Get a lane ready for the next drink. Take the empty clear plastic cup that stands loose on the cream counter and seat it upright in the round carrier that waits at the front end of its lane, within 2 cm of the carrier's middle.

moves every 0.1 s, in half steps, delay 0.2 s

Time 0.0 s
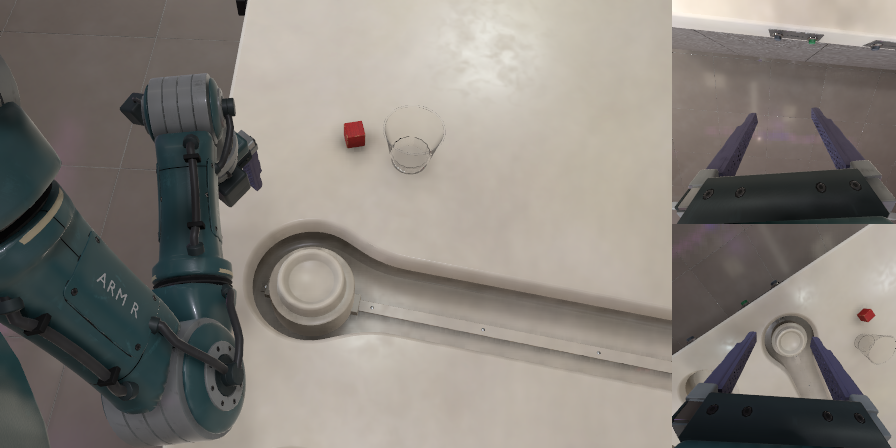C561 R469663344498599517564488576080e474611278 L402656354512599499512498401080e340596345

hold
R512496508504510498500
R530492524509526496500
R550486537517542494500
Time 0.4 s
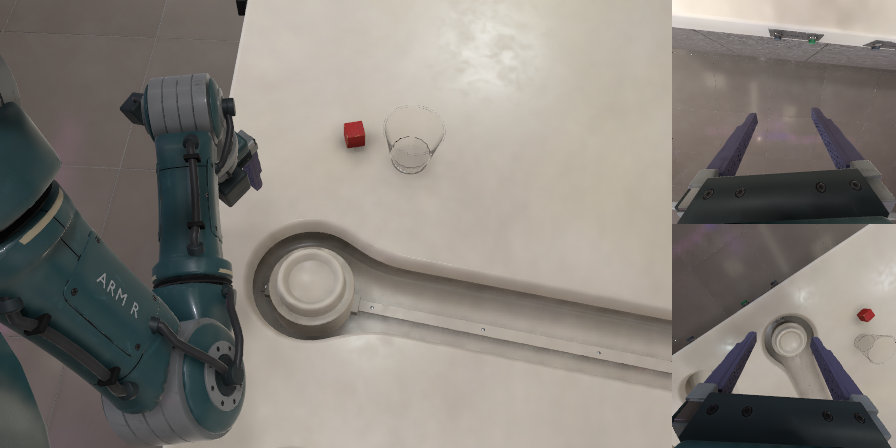C561 R469663344499598517565488575080e474611278 L402656354512599499512498401080e340596345

R561480547522552495500
R569476550526558495500
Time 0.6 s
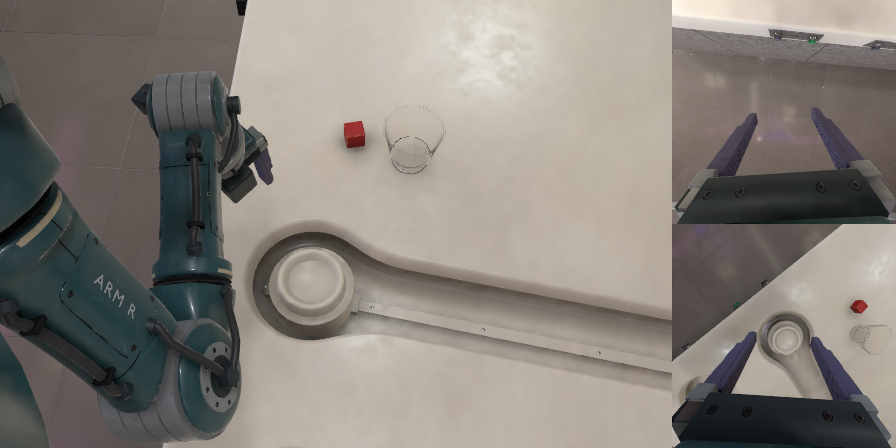C561 R473662347502598521573484567080e473611279 L402656354512599499512498401080e340596345

R569476550529558496500
R569476550530556498500e453520528
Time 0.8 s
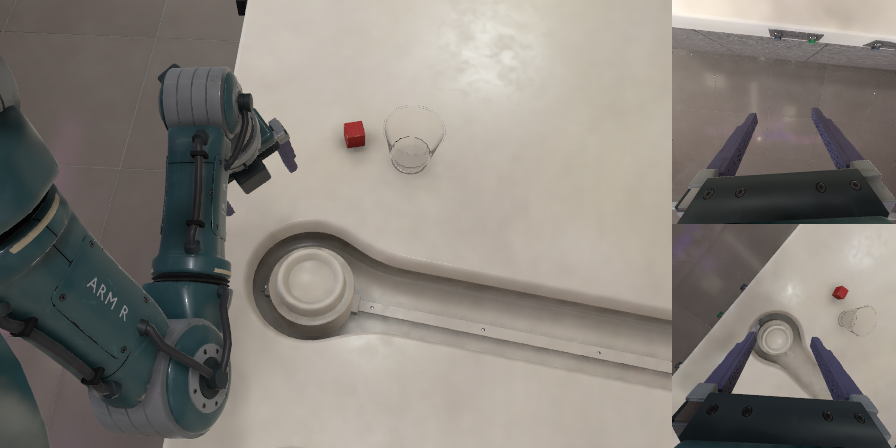C561 R480660352509596528584478550080e471612280 L402656354512599499512498401080e340596345

R570474552532556499500e431524542
R569474550536556501500e425520552
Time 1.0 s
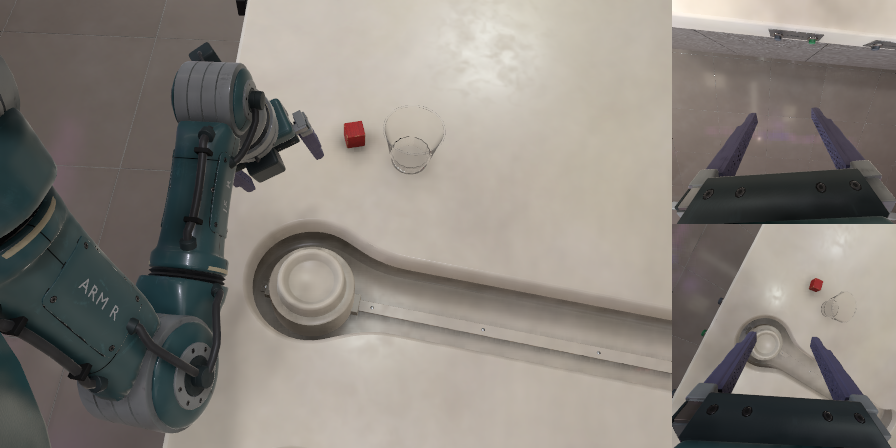C561 R487658357516592535592473529080e468614282 L402656354512599499512498401080e340596345

R568474548537552503500e432512557
R569476550537550503500e437506568
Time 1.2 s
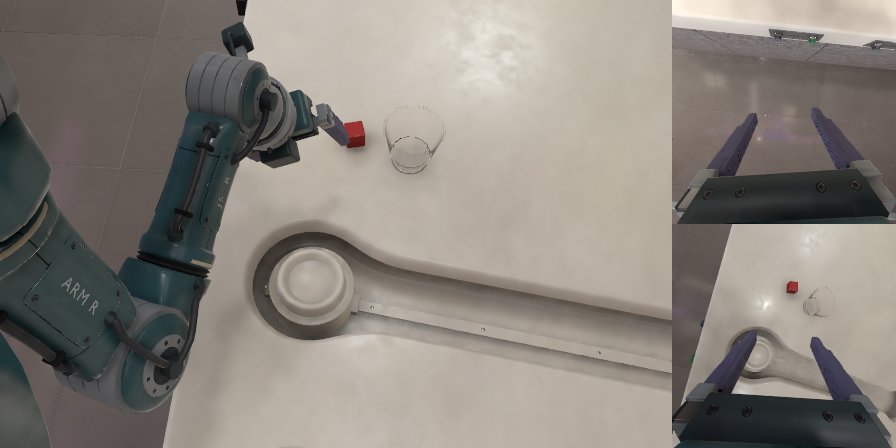C561 R494655362524588542595471506080e462616286 L402656354512599499512498401080e340597345

R570480552539550504500e450500569
R567482551543548507500
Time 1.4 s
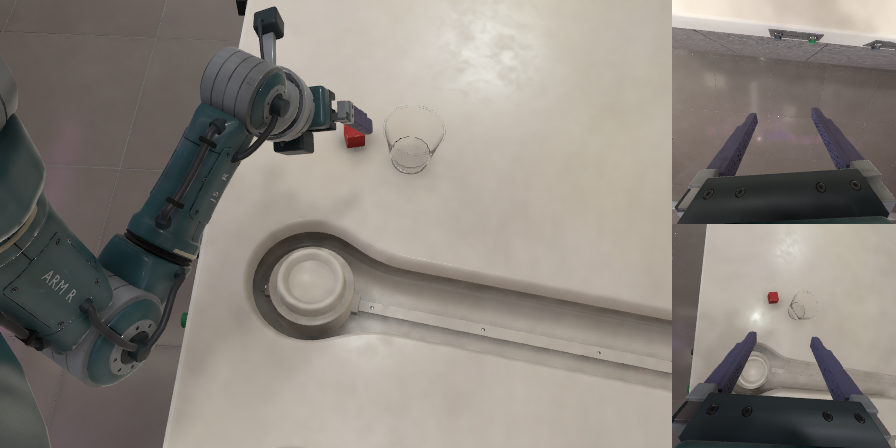C561 R500653366529584547596473490080e455618292 L402656354512599499512498401080e340596345

R568482553545546508500e481490559
R561486547542540510500e484488558
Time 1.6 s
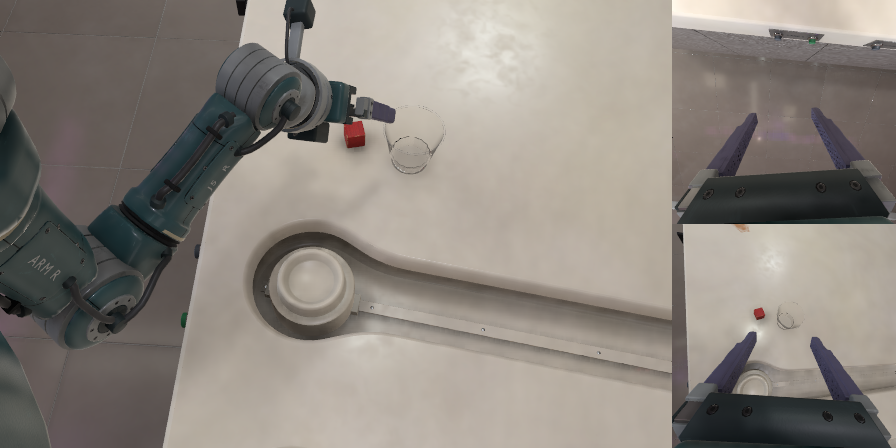C561 R509651373538576553591479465080e450618300 L402656354512599499512498401080e340597345

R549492539535532508500e488488551
R531496525524520504500e493492534
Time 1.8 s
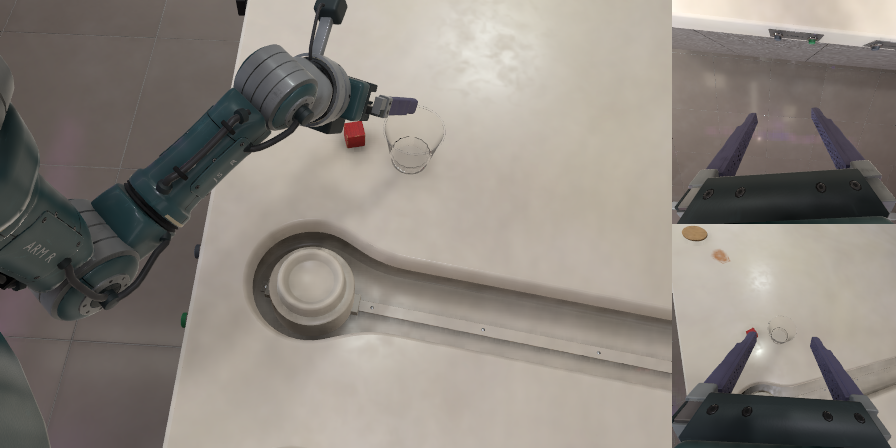C561 R516649378544569558585490448080e448617305 L402656354512599499512498401080e340596345

R513498514512510501500e496496515
R503498503e500498504
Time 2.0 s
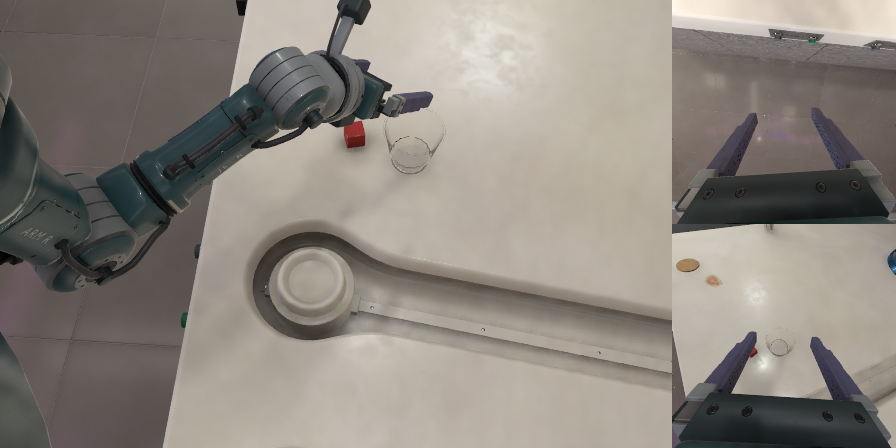C561 R520648382548563561580498439080e447616311 L402656354512599499512498401080e340596345

hold
hold
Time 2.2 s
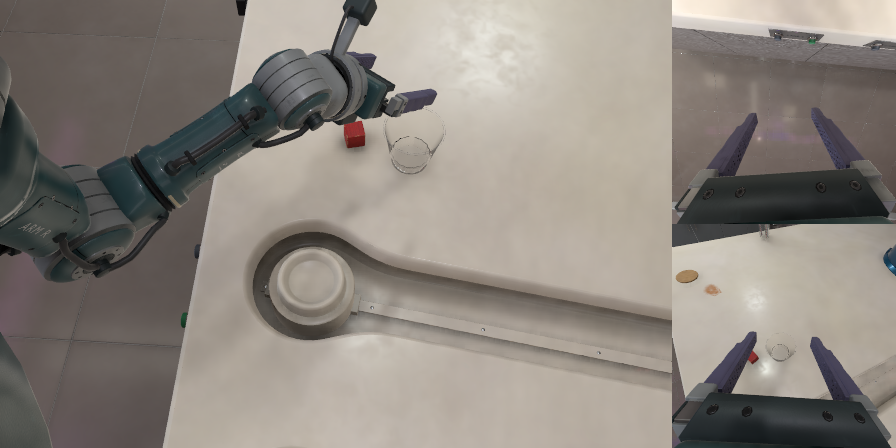C561 R521648382549562562578501437080e447615313 L402656354512599499512498401080e340597345

R500502500 L500502500
R500508500e500508500 L500508500e500508500
R500520500e500520500 L500520500e500520500
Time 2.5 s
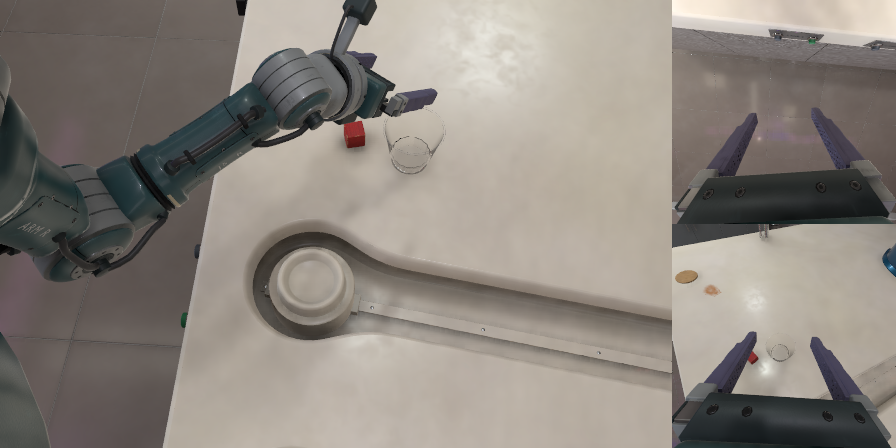C561 R521648382549562562578500437080e447615313 L402656354512599499512498401080e340596345

R500534500e500534500 L500534500e500534500
R500544500e500542500 L500544500e500542500
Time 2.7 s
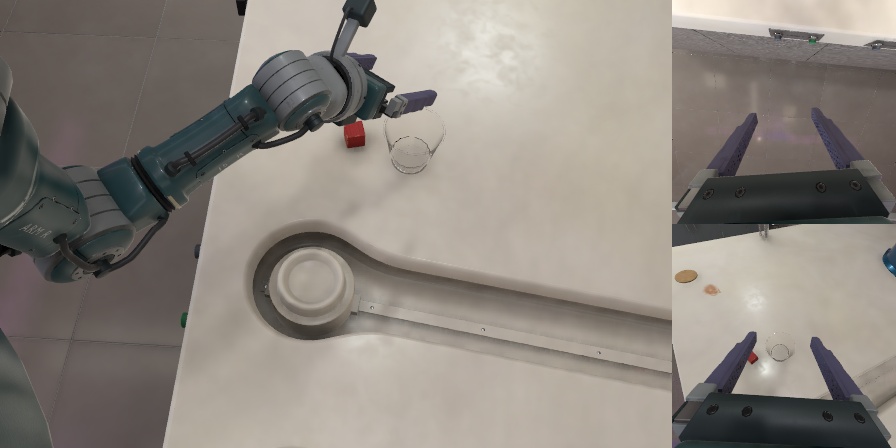C561 R521649382549562562578500437080e447616313 L402657354513599499512498401080e340597345

R500554500e502544499 L500554500e501548497
R500550500e502544499 L500550500e501546497
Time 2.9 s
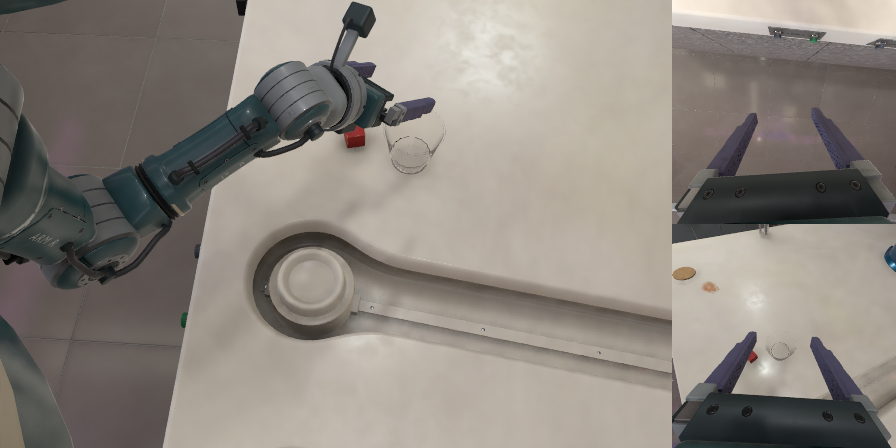C561 R521653382549562561578500437080e447619313 L402661354512599499512498401080e340600345

R500546500e500544500 L499546498e499544498
R500544500e500544500 L500544500e500544500
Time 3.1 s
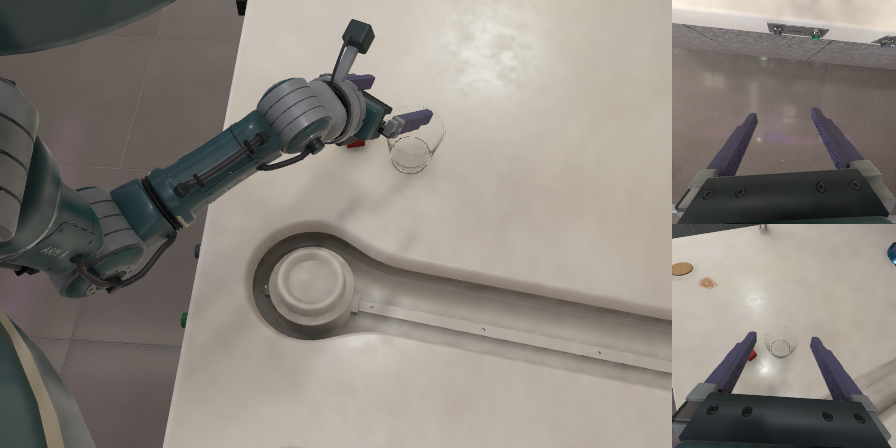C561 R521659382549562561578500437080e447624313 L402667354512599499513498401080e340605345

R500544500e500544500 L500544500e500544500
R500542500e500544500 L500542500e500542500
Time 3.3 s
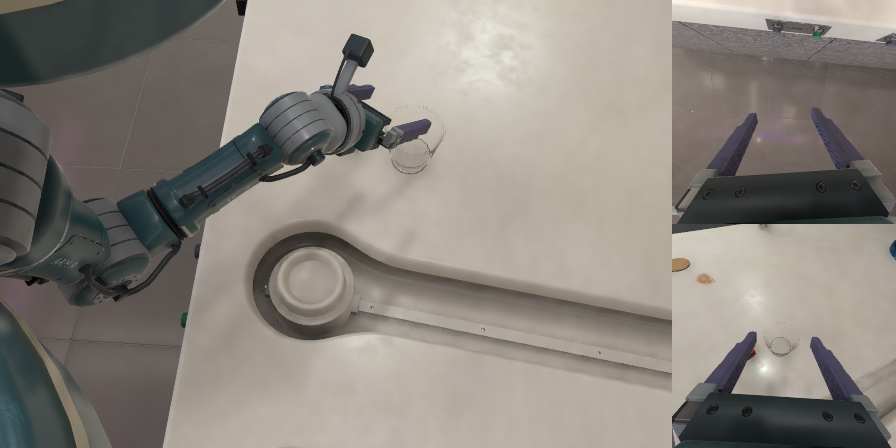C561 R521664382549562561578500437080e447628312 L402672354512599499512498401080e340610345

R500542500e501544502 L500542500e500542500
R500542500e501542502 L500542500e500542500
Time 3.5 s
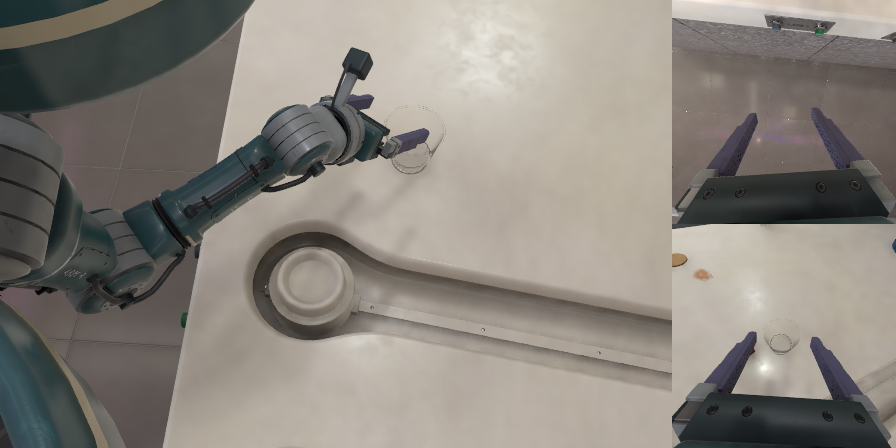C561 R521668382549562561578500437080e447633312 L402676354512599499512498401080e340614345

R500542500e501542502 L500542500e500542500
R500542500e500542500 L500542500e500542500
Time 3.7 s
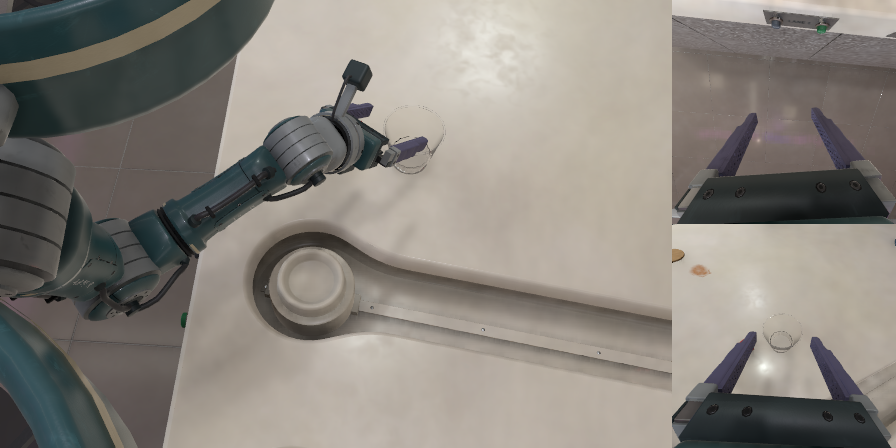C561 R521673382549562561578500437080e447637312 L402681354512599499512498401080e340619345

R500540500e500542500 L500540500e500542500
R500540500e500542500 L500540500e500542500
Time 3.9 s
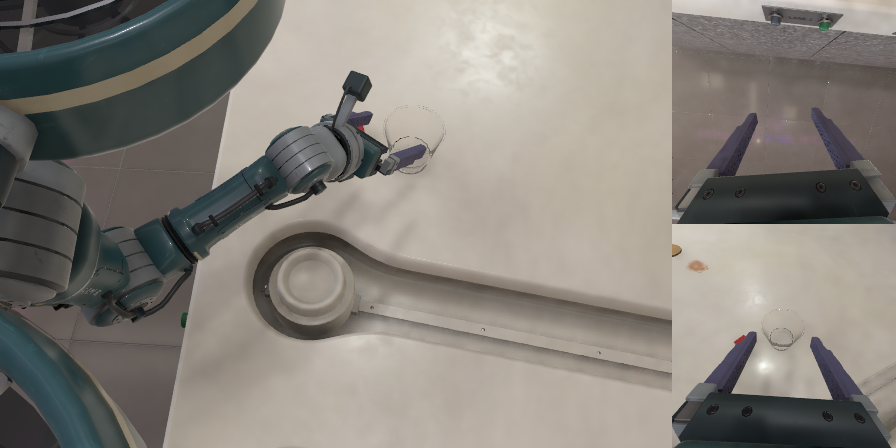C561 R521677382549562562578500437080e447642313 L402685354512599499512498401080e340623345

R500534500e501542502 L500534500e499540503
R500522500e501536502 L500522500e500532504
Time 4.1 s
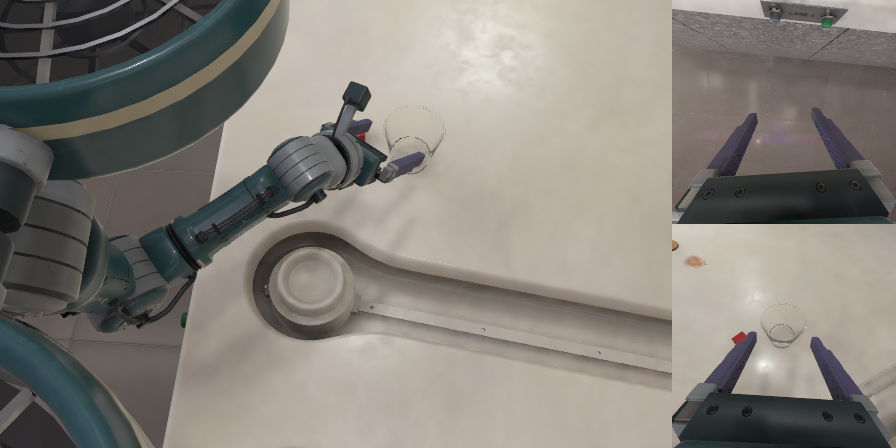C561 R521682382549562562578500437080e447646313 L402689354512599499512498401080e340628345

R500510500
hold
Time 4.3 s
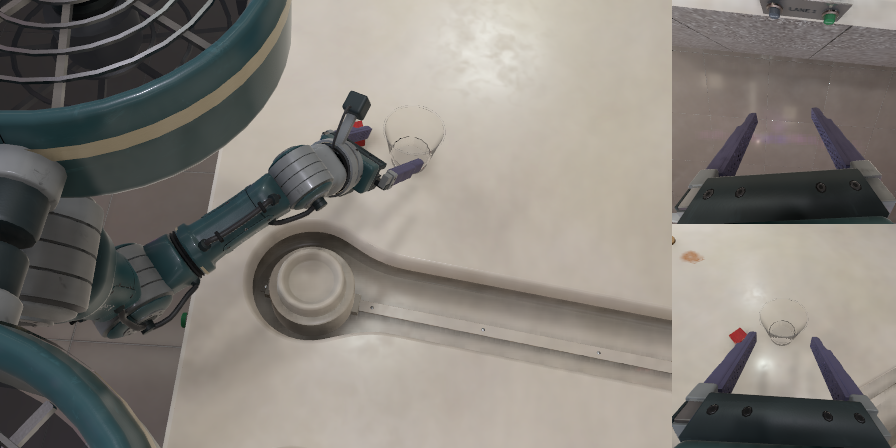C561 R521684382549562561578500437080e447650313 L402692354513599499512498401080e340632345

L500502500
hold
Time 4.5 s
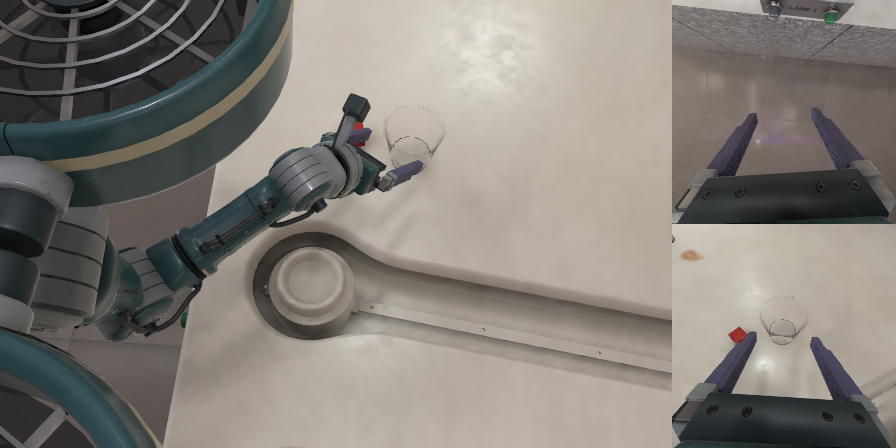C561 R521686382549562561578500437080e447653313 L402693354513599499512498401080e340634345

hold
R501504502
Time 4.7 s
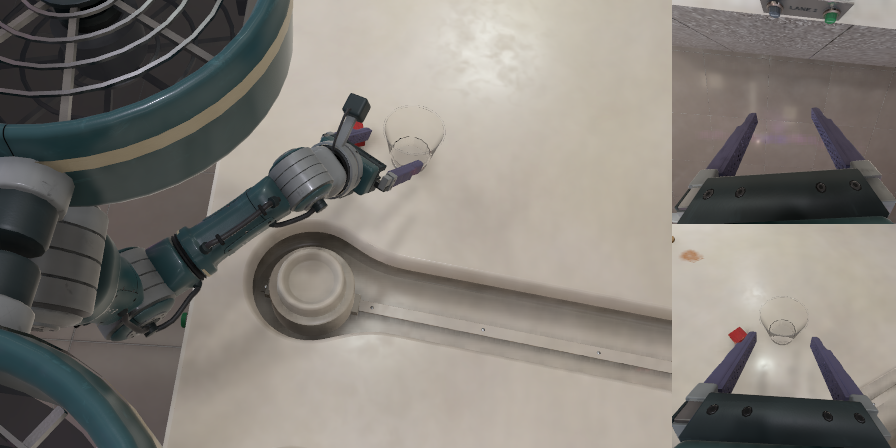C561 R521686382549562562578500437080e447653313 L402693354512599499512498401080e340634345

R508528512
R518552525e516492526
